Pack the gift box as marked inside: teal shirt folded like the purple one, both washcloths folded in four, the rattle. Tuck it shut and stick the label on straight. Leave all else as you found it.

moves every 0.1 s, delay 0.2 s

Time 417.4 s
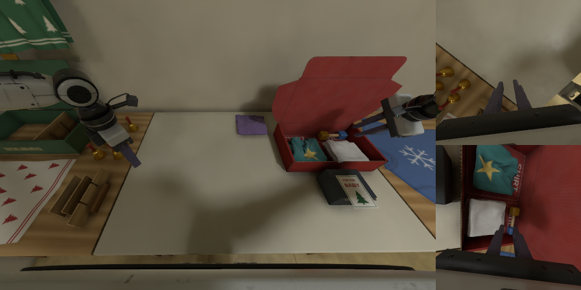C550 R643606359500589545499455589025e633533255 L429605320500600500576500435028e377518269 E500550

R501502487493500500490
R501504482489500500500
R500506479487500500484
R500507478486500500500
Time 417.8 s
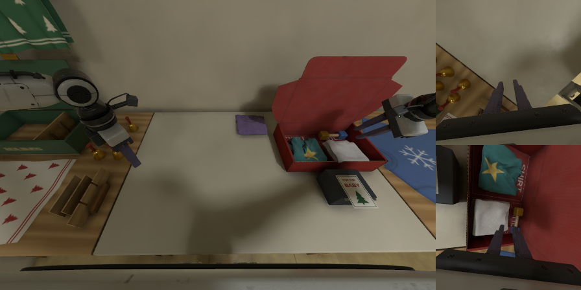C550 R643607354500593537500463593017e632533256 L429605320500600500576500435028e377518269 E500550

R502507479485500500492
R501508481485500500500
R501509482485500500500
R501511483485500500500
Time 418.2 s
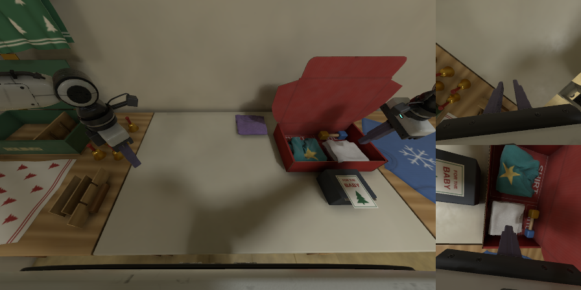C550 R644610345500599516500484599000e630532261 L429605320500600500576500435028e377518269 E500550

R501514484486500500500
R501517486486500500500
R502519487486500500500
R501520490491500500500
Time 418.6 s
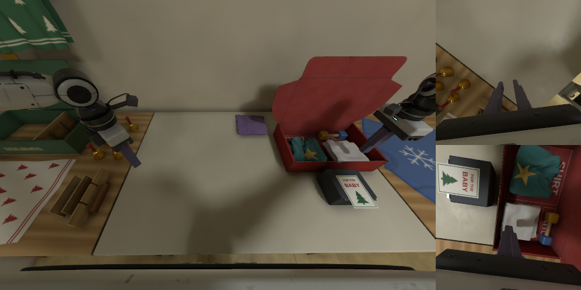C550 R644616338500600494500506600000e624534271 L429605320500600500576500435028e377518269 E500550

R500518493
R501514495
R501510497
R500506499
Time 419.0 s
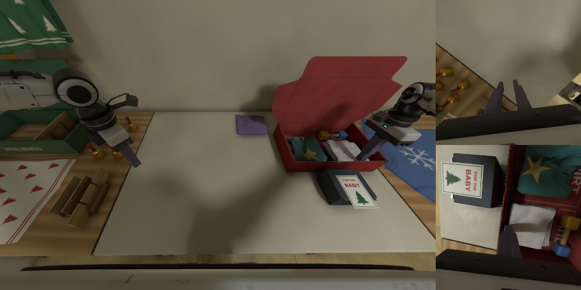C550 R644624334500599486499514599000e621538275 L429605320500600500576500435028e377518269 E500550

hold
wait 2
R500501500
R500503500
R500504500
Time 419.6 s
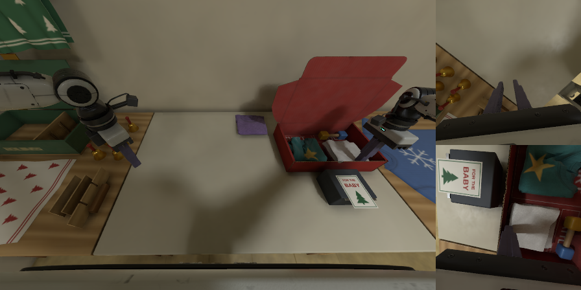C550 R644625334500599486499514599000e621539274 L429605320500600500576500435028e377518269 E500550

R500505501
R500506501
R500506500
R500506499
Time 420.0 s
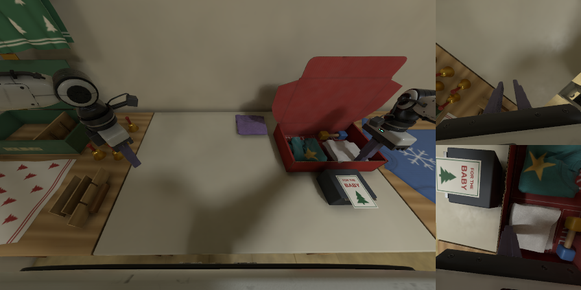C550 R645627334500599486500514599000e621540275 L429605320500600500576500435028e377518269 E500550

R500506500
R500506500
R500507500
R500507500
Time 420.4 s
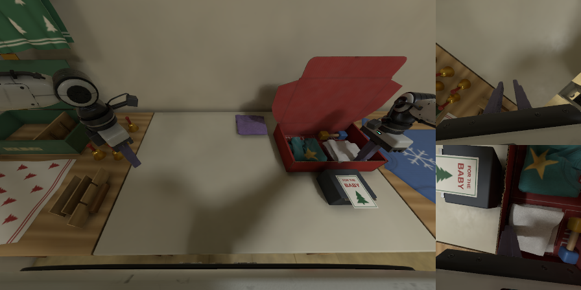C550 R644630334500599486500514599000e620541276 L429605320500600500576500435028e377518269 E500550

R500500500
hold
hold
hold
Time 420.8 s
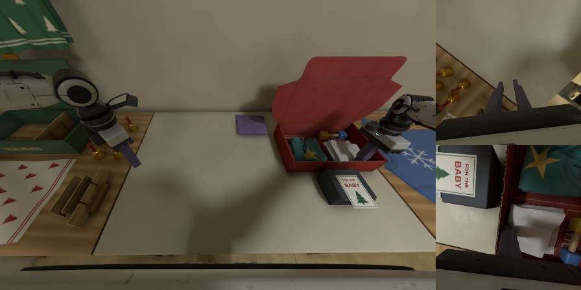C550 R645630334500599486500514599000e621541275 L429605320500600500576500435028e377518269 E500550

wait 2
R499502501
R499503501
R500503501
R500503502500499499500
hold
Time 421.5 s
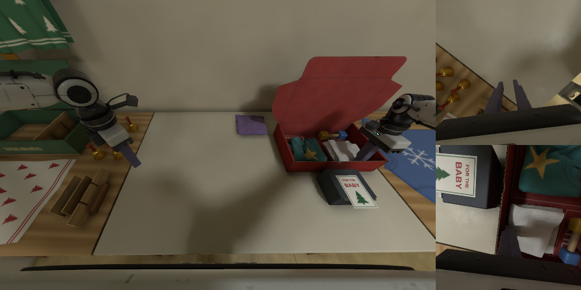C550 R644630334500599486500514599000e620542276 L429605320500600500576500435028e377518269 E500550

R500502503
R500502504
R499502504
R499502504
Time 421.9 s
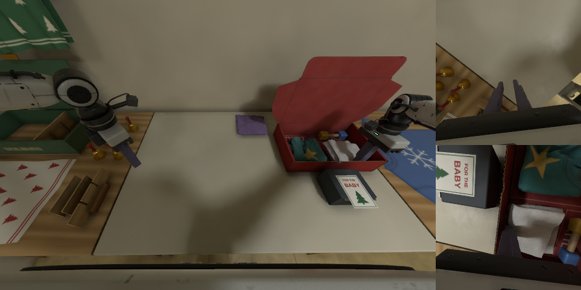C550 R645631335501599486499514599000e619542277 L429605320500600500576500435028e377518269 E500550

R499502504
R500502504
R500502503
hold
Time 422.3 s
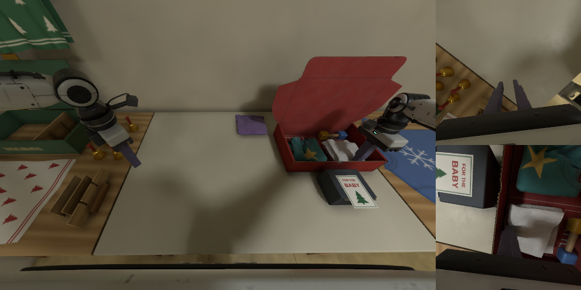C550 R644631336501599486499514599000e618543279 L429605320500600500576500435028e377518269 E500550

hold
R500497502500500501500
R500490502
R500483501
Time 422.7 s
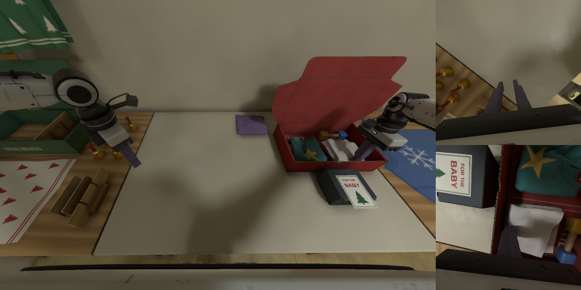C550 R644630336501599486499514599000e617543279 L429605320500600500576500435028e377518269 E500550

R501478500501500500500
R501477500503501500500
R499477501506501501500
R498477501508500501500
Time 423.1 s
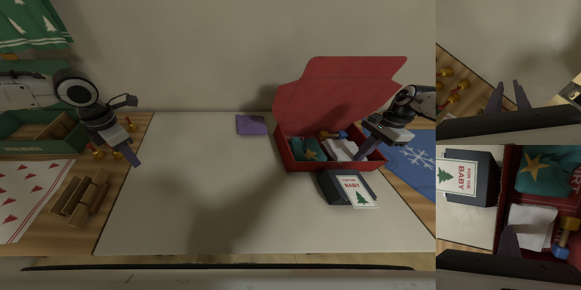C550 R645623337500599487499513599000e621538276 L429605320500600500576500435028e377518269 E500550

R498477500508500500500
R498479500507500500500
R498482500506500500500
R498486499505500500500
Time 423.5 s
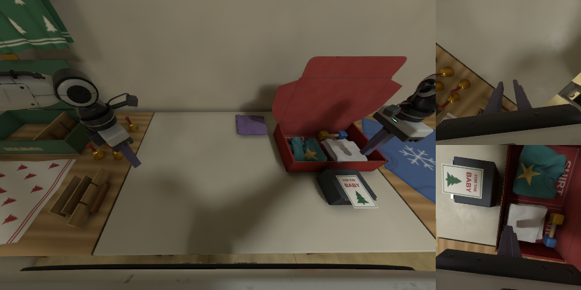C550 R644612337500600499499501600000e628532265 L429605320500600500576500435028e377518269 E500550

R498490499503500501500
R499495499
hold
R500500500500500500500
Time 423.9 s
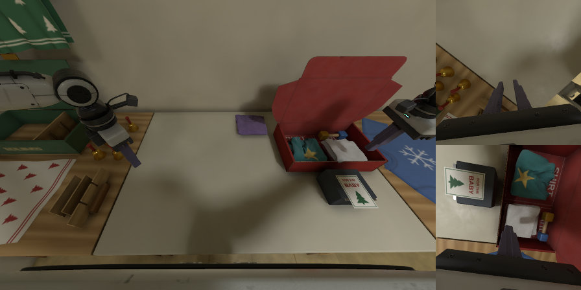C550 R643607337500600505500495600000e630531260 L429605320500600500576500435028e377518269 E500550

hold
R499500500501500500514
R492495498502500501507
R484489496504499503511
